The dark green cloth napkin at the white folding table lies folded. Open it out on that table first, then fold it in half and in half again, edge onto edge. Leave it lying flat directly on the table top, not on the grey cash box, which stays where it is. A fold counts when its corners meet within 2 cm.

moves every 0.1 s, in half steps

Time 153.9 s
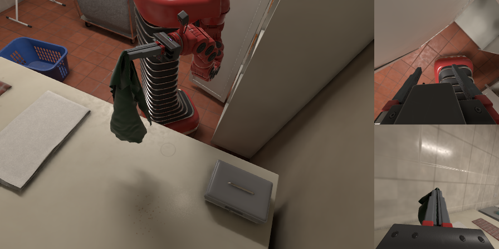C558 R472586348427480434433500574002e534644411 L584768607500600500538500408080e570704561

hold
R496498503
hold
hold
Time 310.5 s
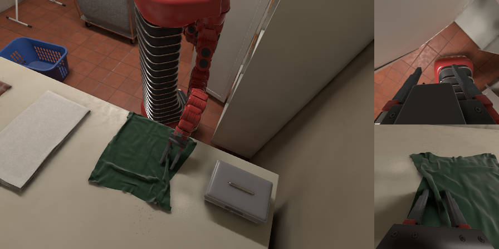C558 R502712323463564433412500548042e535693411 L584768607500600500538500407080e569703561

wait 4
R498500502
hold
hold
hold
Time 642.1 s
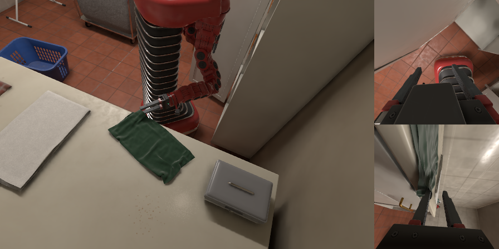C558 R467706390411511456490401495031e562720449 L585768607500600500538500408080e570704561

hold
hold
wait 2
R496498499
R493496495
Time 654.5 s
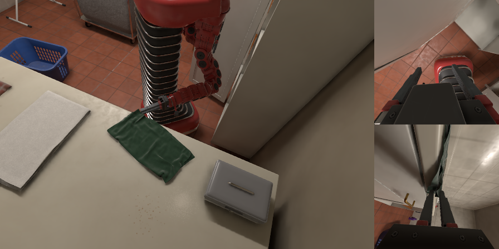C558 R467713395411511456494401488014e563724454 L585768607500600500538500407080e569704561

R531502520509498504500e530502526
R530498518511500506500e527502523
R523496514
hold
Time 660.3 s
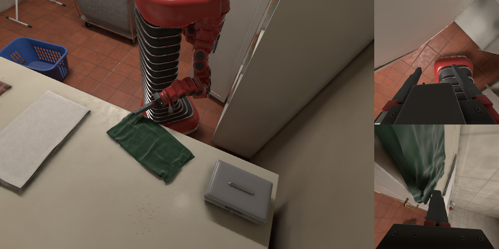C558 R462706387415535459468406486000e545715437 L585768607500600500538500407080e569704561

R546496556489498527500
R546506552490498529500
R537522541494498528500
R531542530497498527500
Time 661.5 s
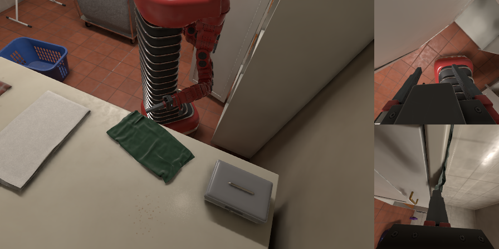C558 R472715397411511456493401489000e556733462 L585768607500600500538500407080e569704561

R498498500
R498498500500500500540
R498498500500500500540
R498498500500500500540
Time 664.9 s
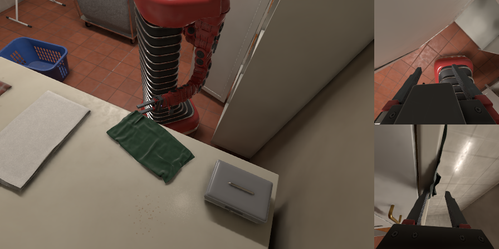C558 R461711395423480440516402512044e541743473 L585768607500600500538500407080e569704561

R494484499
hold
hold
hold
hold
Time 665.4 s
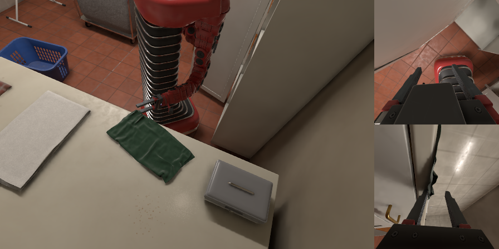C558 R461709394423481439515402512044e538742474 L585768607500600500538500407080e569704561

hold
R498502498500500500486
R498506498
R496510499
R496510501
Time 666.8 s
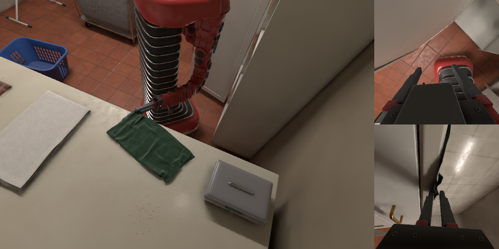C558 R460712394423481440515402512015e540743473 L585768607500600500538500407080e569704561

hold
hold
hold
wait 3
R496502499500500500494e491502504
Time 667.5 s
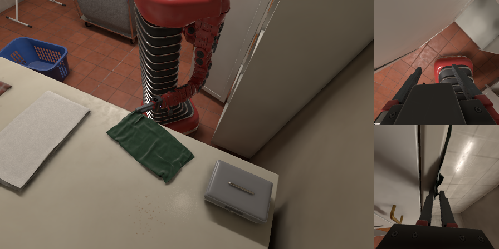C558 R460713394423481440515402512015e541743473 L585768607500600500538500407080e569704561

R496504499
R496506499
R495506497
R498504498500500498497
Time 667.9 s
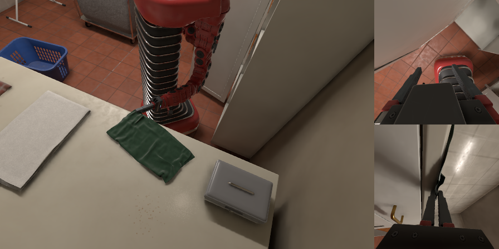C558 R460714394423481440515402512002e540743473 L585768607500600500538500407080e569704561

hold
R498500498500500498497
hold
hold
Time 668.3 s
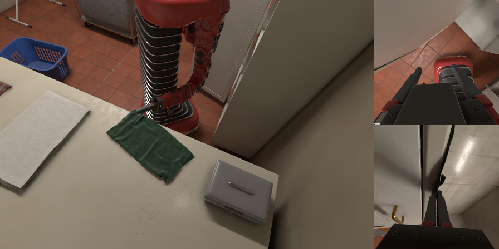C558 R460714394422481440515402512002e540743473 L585768607500600500538500407080e569704561

hold
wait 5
R500476498514502507500e466494511
R503452495528504515500e434482518
R509430486539506518500e413466512
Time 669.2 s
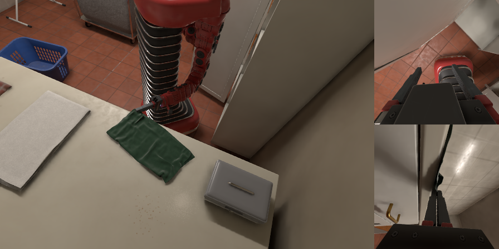C558 R460710394423482439519402505002e536743475 L585768607500600500538500407080e569704561

R516424478545508519500
R522430471547506521500
R526434468547504521500
R526440468548502523500
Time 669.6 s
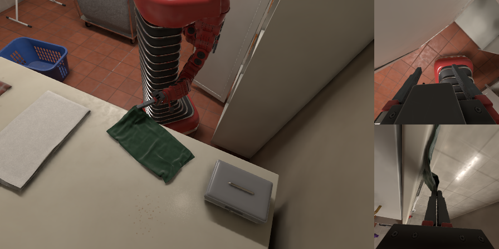C558 R463699390422489438529406481002e523735474 L585768607500600500538500407080e569704561

R526442470548502523500
R526444470550500522500
R526444468550500522500
R529444465548500523500
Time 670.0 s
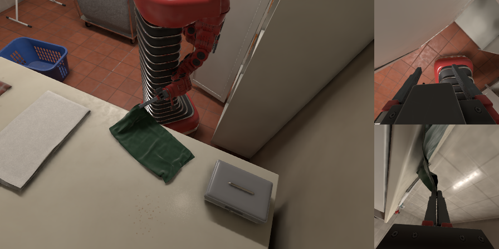C558 R467691385424495436540418459002e515725469 L585768607500600500538500407080e569704561

R533446464548500525500e463418452
R535454464547498527500e470422455
R537456462547496527500
R540460459545494527500
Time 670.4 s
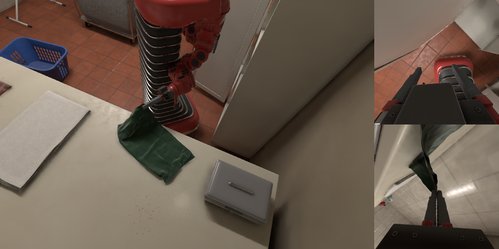C558 R473684379425501434550437441002e510713462 L585768607500600500538500407080e569704561

R544462458543492530500e496442454
R546466456543490530500e508456451
R546466456543490530500
R548468455543490528500e518458447
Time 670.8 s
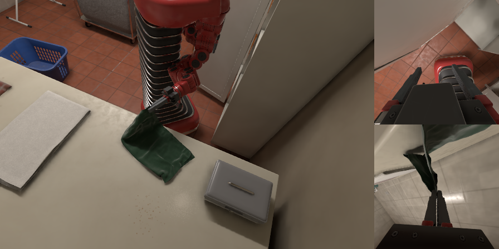C558 R480679372427505432562460432002e510705455 L585768607500600500538500407080e569704561

R548468455543492528500e523456444
R546470456543492528500e531464442
R546472456541492528500e534468446
R532478469529494521500e526478460
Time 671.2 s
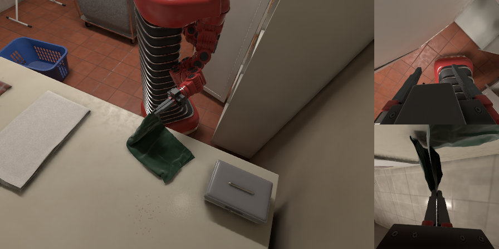C558 R486675366429509430568482429002e514699447 L585768607500600500538500407080e569704561

R519486482517496513500e515486476
Re506494491
R502496500
hold
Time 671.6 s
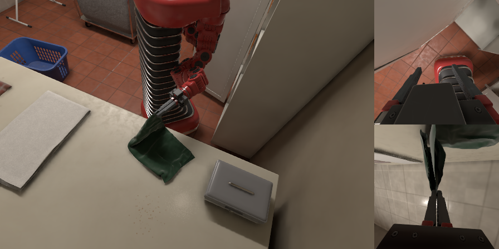C558 R488673364430510430570492429002e516697444 L585768607500600500538500407080e569704561

hold
hold
hold
hold
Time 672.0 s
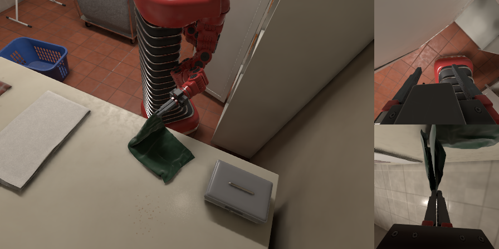C558 R489673364430510430570492429002e516697444 L585768607500600500538500407080e569704561

hold
hold
R518502488512492508500
R535504474524486517500e514496487
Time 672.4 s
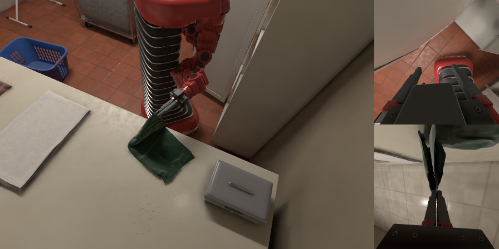C558 R490673363431511429571494430002e516697444 L585768607500600500538500407080e569704561

R553508462534480526500e523496481
R559510459537478529500e526494476
R559512459537476529500e522492479
R553516462535476531500e522500479
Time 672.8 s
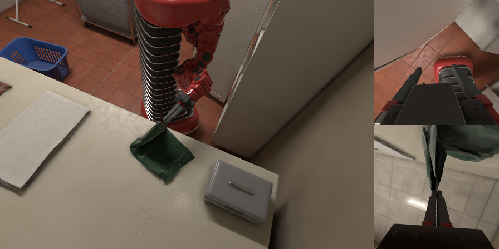C558 R499675356437515424578518440002e519696440 L585768607500600500538500407080e569704561

R549518463535476531500
R546520466534476534500
R546522466534476534500e516500487
R542520469531476532500e516506488
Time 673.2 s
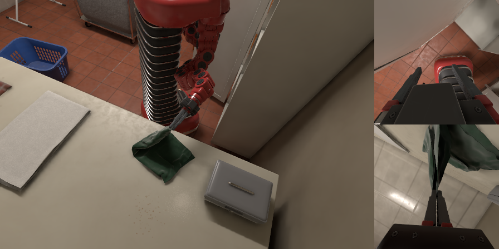C558 R506679351444519420579542455002e522695438 L585768607500600500538500407080e569704561

R532516477523482524500
hold
hold
hold
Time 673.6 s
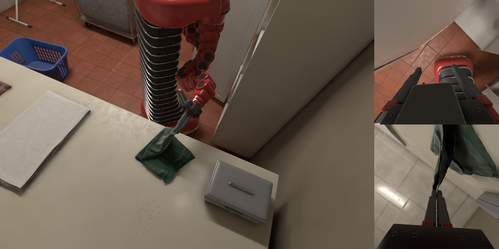C558 R509680348447521418577551463002e523696437 L585768607500600500538500407080e569704561

hold
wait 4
R511510492511496512500
R523524481521492524500e526508486
R533536473532490534500
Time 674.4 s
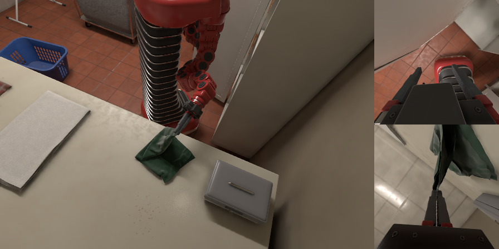C558 R510682347447522418576556467002e524696436 L585768607500600500538500407080e569704561

R537542470534488538500e543512479
R537544472536488537500e545510478
R535546474536486537500e541512481
R532548477536486537500e541514481
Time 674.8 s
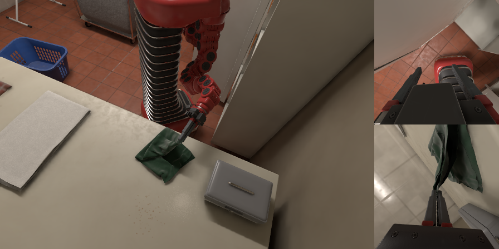C558 R515688343448526419566573481002e531698433 L585768607500600500538500407080e569704561

R530548479536484537500e538516484
R529548482536484537500
R525548484538484537500e534510487
R523550485538484537500e536514486
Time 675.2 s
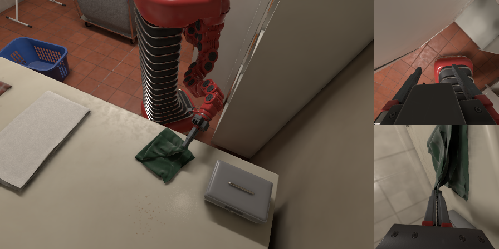C558 R520697339448533421549587504002e536700431 L585768607500600500538500407080e569704561

R523552485538484535500e536512486
R522556487538482533500e527510490
R520552488535484529500e521504494 Le500500500
R515536493525486521500e512500498
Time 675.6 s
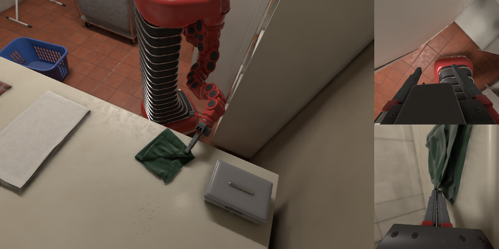C558 R524705337449539423531592525002e541701429 L585768607500600500538500407080e569704561

hold
hold
hold
hold
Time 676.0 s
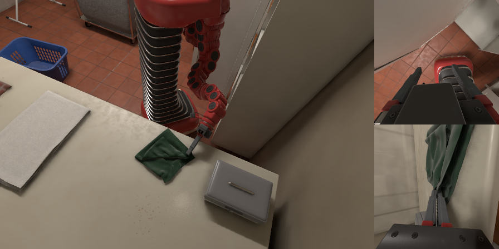C558 R525708336449541424525591532002e541701429 L585768607500600500538500407080e569704561

R500504500502500502500
R505508497503498504500
R509510494503498505500
R511510492503498505500
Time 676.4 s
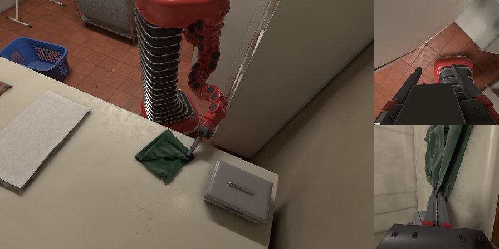C558 R526709336449541424524591533002e542702428 L585768607500600500538500407080e569704561

R512506491
R514504491
R511502494
hold
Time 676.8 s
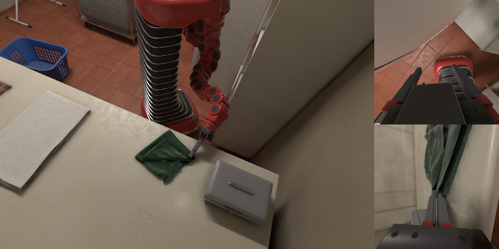C558 R529710334449541424522591534002e545702427 L585768607500600500538500407080e569704561

hold
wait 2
R498496498500500500511
R496494499
R496492499
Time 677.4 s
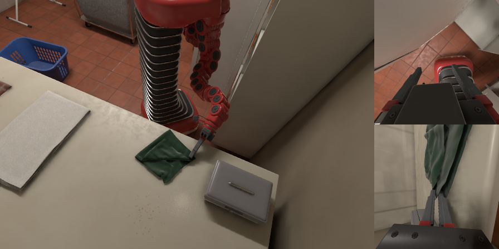C558 R529710334449540424522591534013e546702427 L585768607500600500538500407080e569704561

R496492499
hold
hold
hold
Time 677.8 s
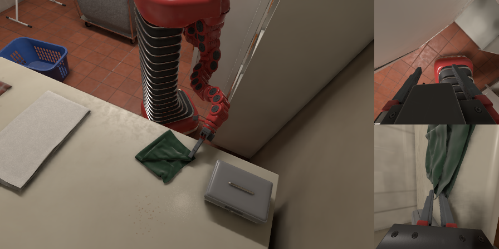C558 R528709333449541425522591534013e546701427 L585768607500600500538500407080e569704561

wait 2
R509498504500500498500
R522498508
R533498510
R535496511
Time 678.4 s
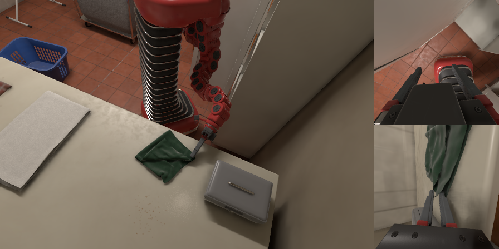C558 R530709334449541424523591534013e547701427 L585768607500600500538500407080e569704561

R535494513
R534492515
R532486516500502498500
R530478514500506498500
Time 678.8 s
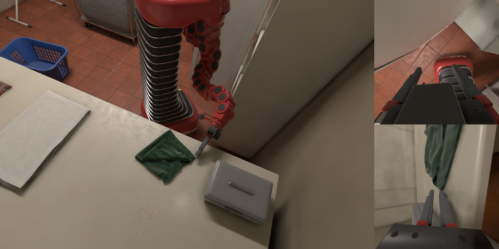C558 R537708336449541425523591534013e551701427 L585768607500600500538500407080e569704561

R523470514500508500500
R519468512500510500500
R512474510
hold
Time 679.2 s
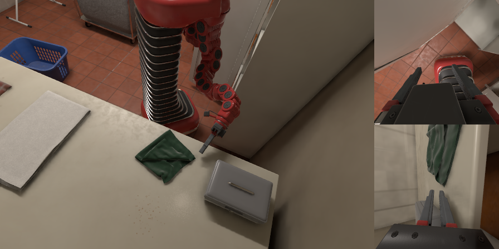C558 R540704338446541427524591533013e556699426 L585768607500600500538500407080e569704561

hold
R498496500
hold
hold
R489484504510498510540e506492491
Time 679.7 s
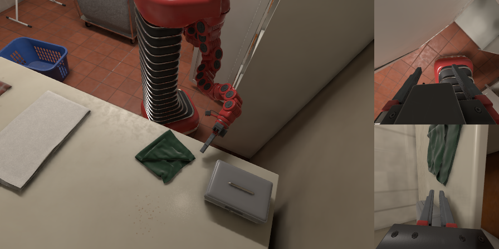C558 R541703338445541427525591533013e557698426 L585768607500600500538500407080e569704561

R479470508523494520540e509480486
R471458510532490528540 Le500500500
R466456513538490533536e506458480
R460458514540490535500e509462484
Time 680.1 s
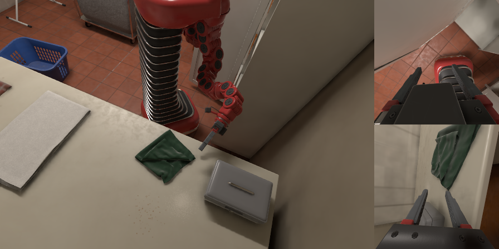C558 R538699339443544430512588545053e558694424 L585768607500600500538500407080e570705561

R456466515540490533500e503466487
R454472516541488532500e503470483
R455480518543488530500e499476486
R451486520543488530500
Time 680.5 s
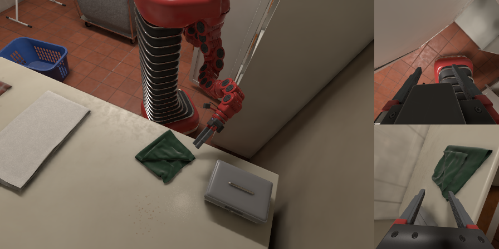C558 R531694341439548437495577564060e558689422 L585768607500600500538500407080e569704561

R449490519543488528500
R445492520543488528500e493480487
R445496520543488528500e492484491
R445498520543486528500e490490490
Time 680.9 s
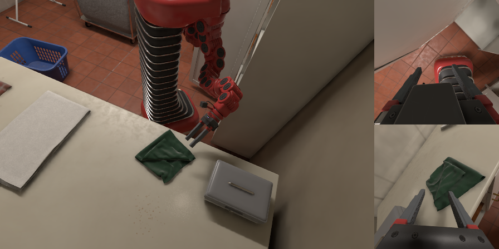C558 R525693344436552443482561577060e556686420 L585768607500600500538500407080e569704561

R443502520545486527500e490494490
R435506522545488527500
R427510523546488525500
R419516525548490523500
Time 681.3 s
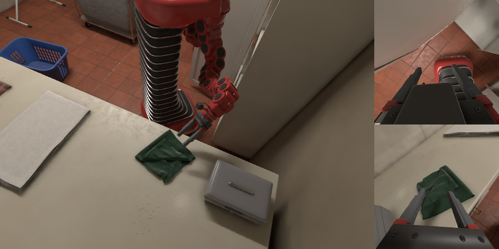C558 R515694347431555452467535588060e554685419 L585768607500600500538500407080e569704561

R416520526547490521500e472498492
R417522523547490519500e476498491
R421520523543490518500e477500488
R442516516531492512500
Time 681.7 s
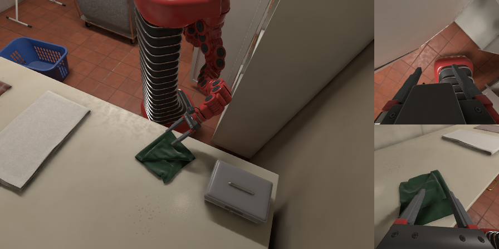C558 R504697350428558461461512591060e550684417 L585768607500600500538500407080e569704561

hold
hold
hold
hold
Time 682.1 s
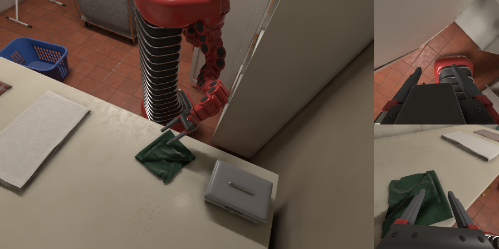C558 R498699352427559466458500591060e549684417 L585768607500600500538500407080e569704561

hold
R492506500500486500465
R487518499502472498500
R484534499502464498500
R484548501503466495500
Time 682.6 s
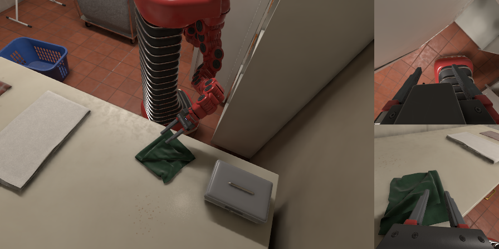C558 R498700351430559460451500587039e540687420 L585768607500600500538500407080e569704561

R489558504505476495500
R495556503
R496540503
hold
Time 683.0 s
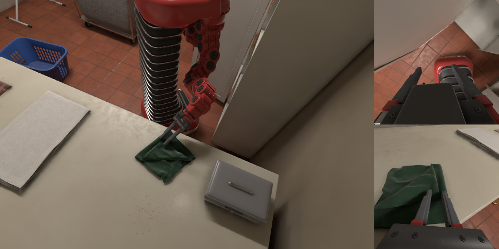C558 R496709352436561453441499580025e532692425 L585768607500600500538500408080e569704561

R498506502500498498500
hold
hold
hold
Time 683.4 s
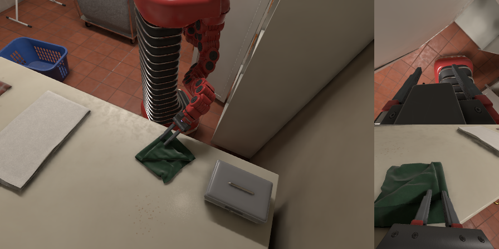C558 R496710352437561452440500580025e531693425 L585768607500600500538500407080e569704561

R496502501
R496504501
hold
hold
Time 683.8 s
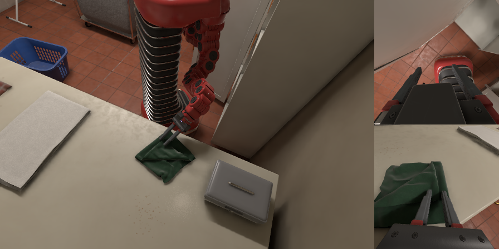C558 R496711352437561453440500580025e531693426 L585768607500600500538500407080e569704561

hold
hold
R498498500500500500494
hold
hold
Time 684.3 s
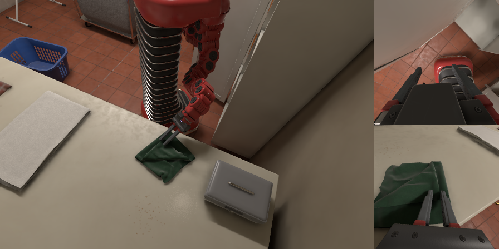C558 R496711352437561453440500580020e531693426 L585768607500600500538500407080e569704561

R498498502500500500494
hold
R498498502500500500496
R498498500
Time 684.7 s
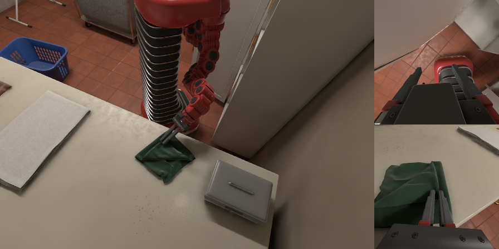C558 R496711352437561453440500580009e531693426 L585768607500600500538500407080e569704561

R498498500500500500497
hold
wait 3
R500490498
R499480494
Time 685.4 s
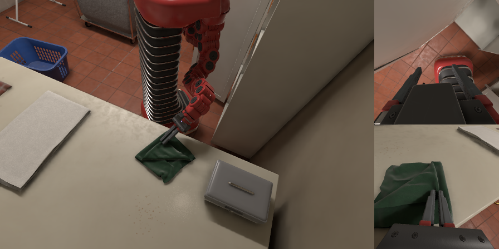C558 R496710352437561453440500580008e531693426 L585768607500600500538500407080e569704561

R500472492498500500500
R500468490
R502468489
R500472490
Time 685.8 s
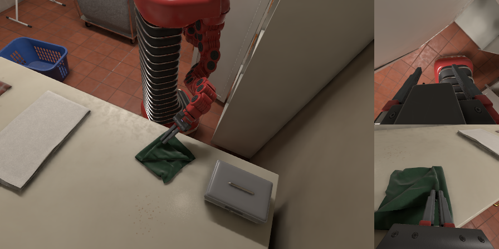C558 R496706350437561452440500580008e533690424 L585768607500600500538500407080e569704561

R499480494
hold
hold
R498496500
hold
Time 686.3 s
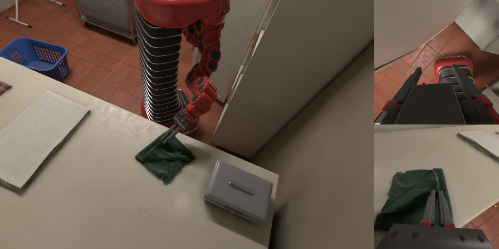C558 R496704349437561452440500580008e534689423 L585768607500600500538500407080e569704561

R498498500
R498496498
R497480486501500504500
R496462470501502506500
R495448456502502508500e568458453
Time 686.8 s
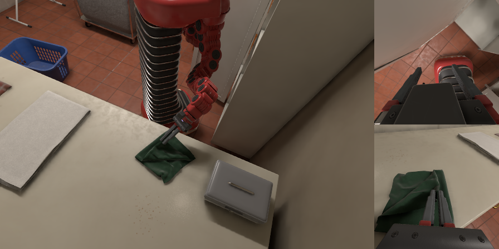C558 R496703348436560452440499580008e536687421 L584768607500600500538500407080e569704561

R498444449504502509500
R498448443505498513500
R502456440507492515500
R505464434508488519500
